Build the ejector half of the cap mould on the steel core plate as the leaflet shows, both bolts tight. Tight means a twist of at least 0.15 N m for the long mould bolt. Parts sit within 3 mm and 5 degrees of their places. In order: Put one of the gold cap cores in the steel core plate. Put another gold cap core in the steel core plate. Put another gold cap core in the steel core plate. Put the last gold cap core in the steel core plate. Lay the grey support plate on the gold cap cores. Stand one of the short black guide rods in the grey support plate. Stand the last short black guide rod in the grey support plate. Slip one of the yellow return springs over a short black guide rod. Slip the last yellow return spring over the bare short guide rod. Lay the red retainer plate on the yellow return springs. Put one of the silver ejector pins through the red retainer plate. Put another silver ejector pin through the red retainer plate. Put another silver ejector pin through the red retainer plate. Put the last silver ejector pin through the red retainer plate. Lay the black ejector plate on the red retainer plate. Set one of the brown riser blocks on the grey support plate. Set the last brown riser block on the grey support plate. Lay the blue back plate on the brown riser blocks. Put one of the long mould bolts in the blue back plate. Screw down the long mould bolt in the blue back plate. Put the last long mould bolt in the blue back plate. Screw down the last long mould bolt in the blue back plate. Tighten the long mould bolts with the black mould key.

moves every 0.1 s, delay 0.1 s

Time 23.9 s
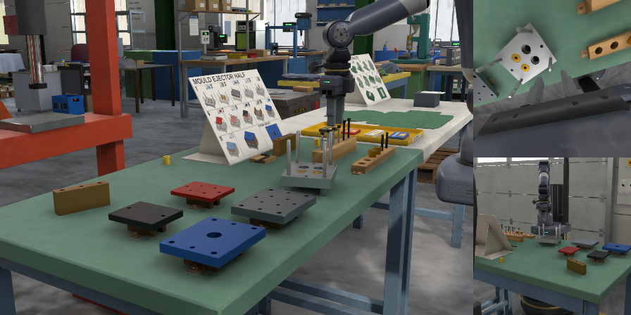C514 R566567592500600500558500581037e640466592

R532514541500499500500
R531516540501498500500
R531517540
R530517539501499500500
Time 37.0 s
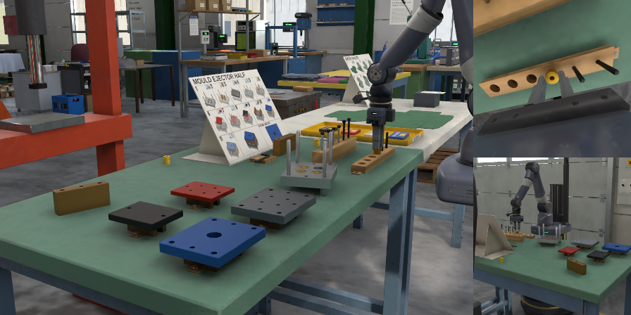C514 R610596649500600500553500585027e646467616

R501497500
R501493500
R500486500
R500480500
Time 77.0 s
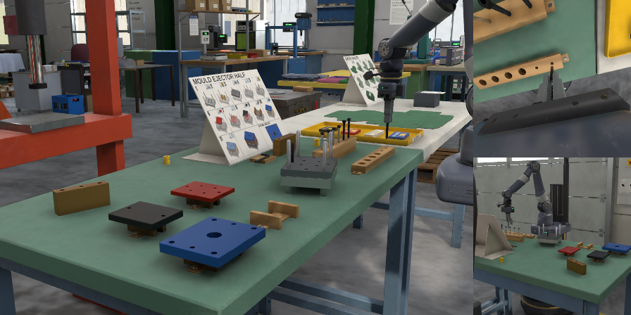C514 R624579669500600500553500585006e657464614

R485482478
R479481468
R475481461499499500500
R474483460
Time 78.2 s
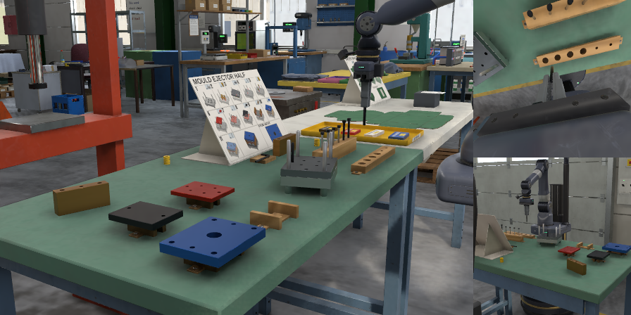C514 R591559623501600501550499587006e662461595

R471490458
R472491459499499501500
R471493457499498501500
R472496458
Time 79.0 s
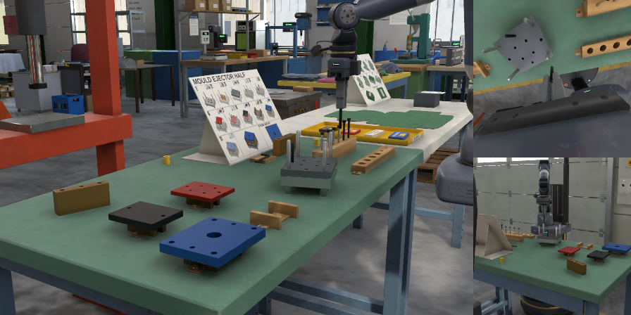C514 R566556587501600501548499588006e646464591

R480530470499499501500
R486537479
R493532490
R498522497
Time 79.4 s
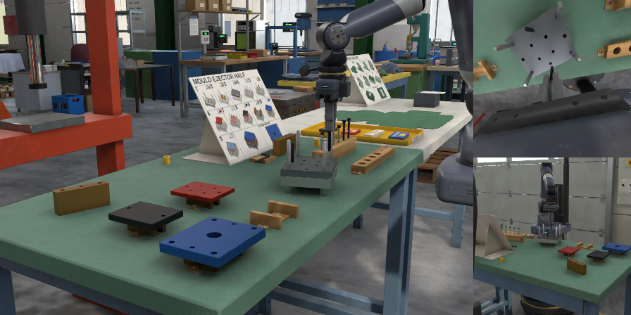C514 R558570575500600500546499589006e633469586

R501511500
hold
hold
hold
hold
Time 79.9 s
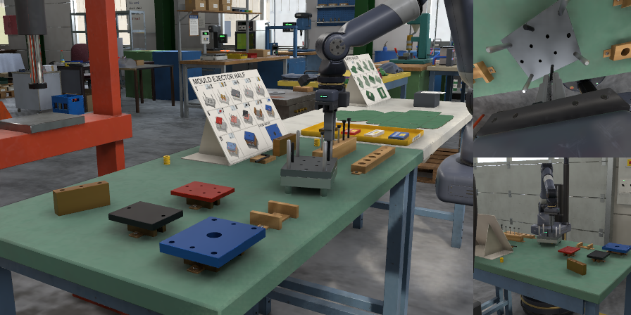C514 R557574574500600500546500589006e630471585

hold
R501499502
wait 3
R502502500
R502505500
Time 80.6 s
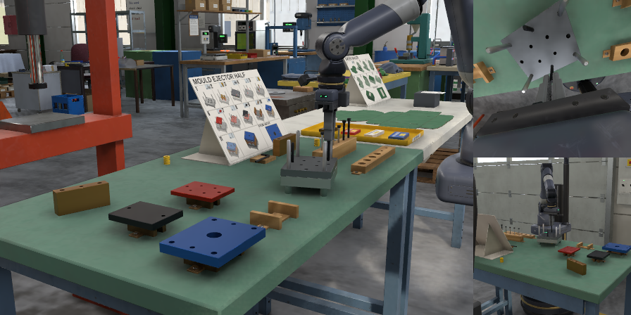C514 R557574574500600500546500589006e630470585

R502507501
R501508501
R501509501
R501509500
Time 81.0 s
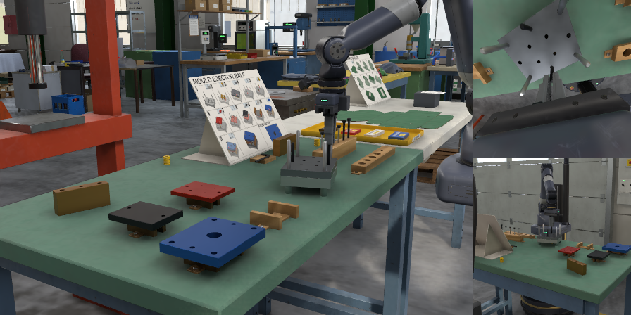C514 R558577574500600500546500589006e628471585

R501507501
R501505501
hold
hold
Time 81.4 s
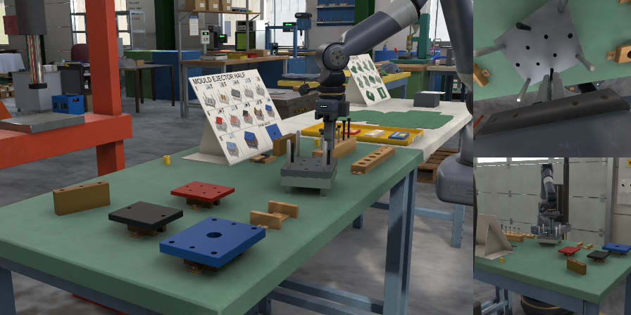C514 R558581574500600500546500589006e627472585

hold
R501499500500500500514
hold
hold
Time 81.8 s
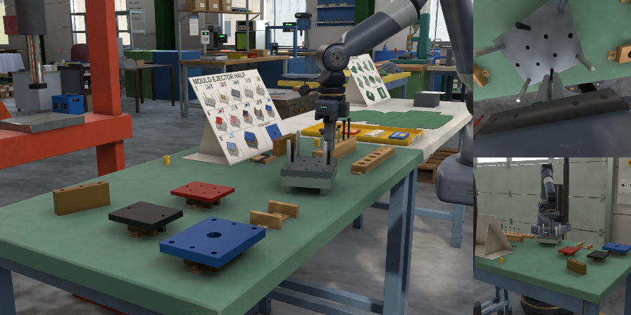C514 R558581574500600500546500589011e627472585

hold
R501495501
R501487501
R501478506
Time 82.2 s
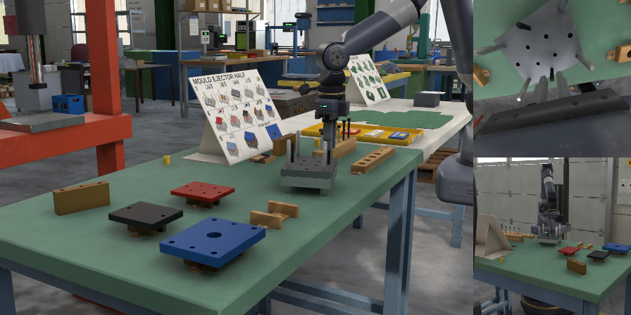C514 R558579574500600500546500589020e627472585

R502471515
R504473528500500500517
R505481541500501500500
R505490549
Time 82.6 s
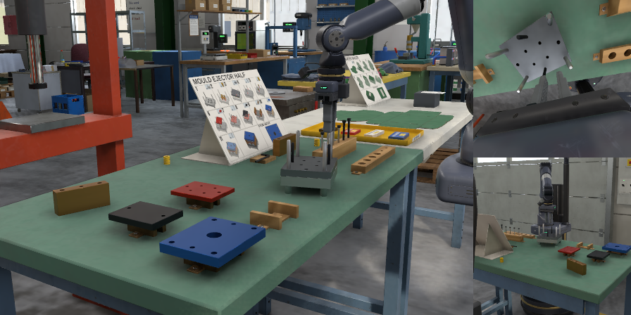C514 R559569583500600500547500589025e633469588

R506496552
R506500552500501500500
R506503553
R506505552501501500500
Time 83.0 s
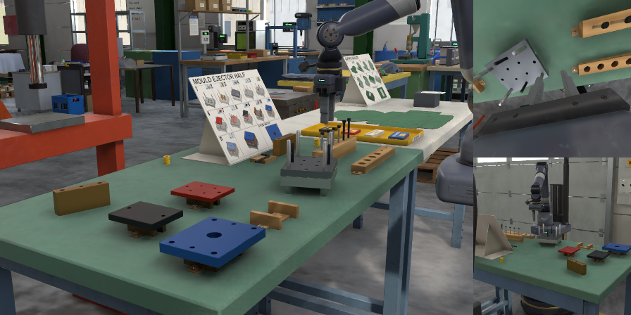C514 R561567605500600499548501588037e636467595

R506506553
R505507553501501500500
R505507552
R505508551500501500500
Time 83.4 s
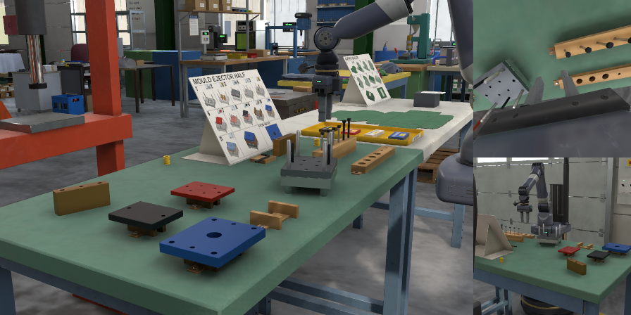C514 R564570628500600500549500587037e635469603

R505509552500501500500
R506510551501501500500
R506510551501501500500
R506510551
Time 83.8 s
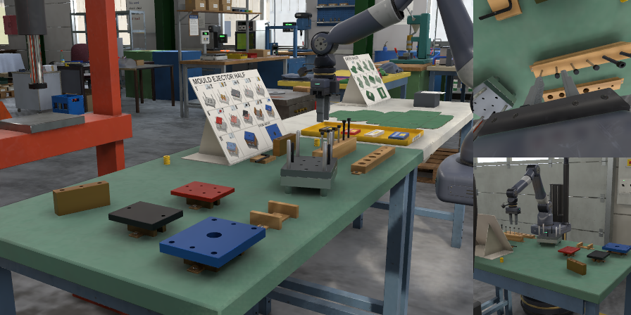C514 R567575650500600500550500586037e631472613

R505511551501501500500
R505511550501501500500
R506511550500501500500
R506512550500501500500
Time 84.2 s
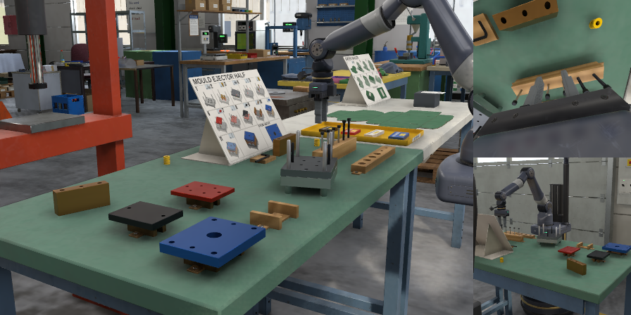C514 R569580673501600500551500586037e628478625

R505512549501501500500
R505513550501501500500
R506515550
R506517548501501501500
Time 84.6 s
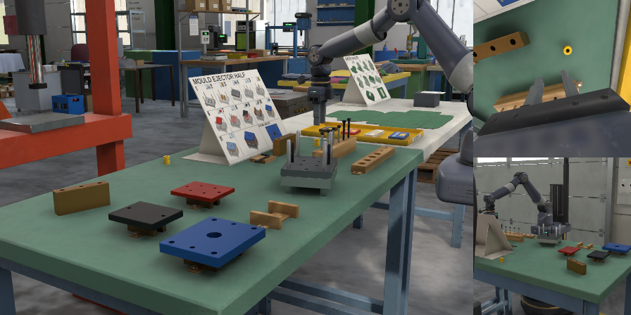C514 R572586694501600499553500585037e625488638

R505519547
R504519537501501500500
R503518524
R502512511
